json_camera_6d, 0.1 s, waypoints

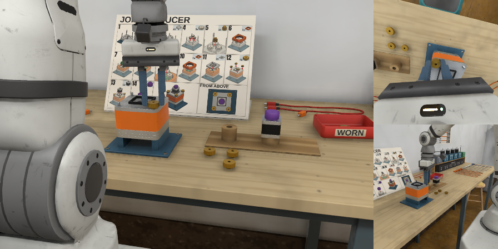R -70 -53 745, 1 94 35, -100 3 -5, 23. Base. Camera 334, -1 -94 -35
{"arm": {"position": [-0.070, -0.053, 0.745], "rotation": [0.059, 0.347, -0.936, -0.998, 0.028, -0.052], "gripper": 0.023}, "base": [0.000, 0.000, 0.000]}

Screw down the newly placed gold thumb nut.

{"arm": {"position": [-0.070, -0.052, 0.745], "rotation": [0.052, 0.345, -0.937, -0.999, 0.026, -0.046], "gripper": 0.036}, "base": [0.000, 0.000, 0.000]}
